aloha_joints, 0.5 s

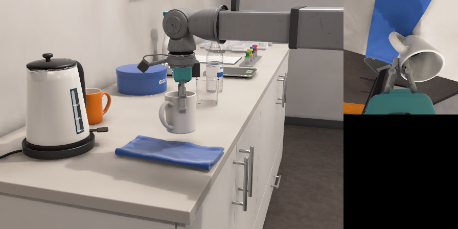R joints 54 151 137 0 -90 -33, 504 -619 114, -1 0 -100, -35 -94 0, 5. Torso joints 690. Camera 962 282 396, -41 -86 -29, -90 43 -1
[0.937, 0.151, 0.137, -0.003, -1.576, -0.577, 0.07, 0.690]

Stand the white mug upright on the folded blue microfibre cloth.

[0.833, 0.148, 0.134, -0.001, -1.575, -0.473, 0.00, 0.690]
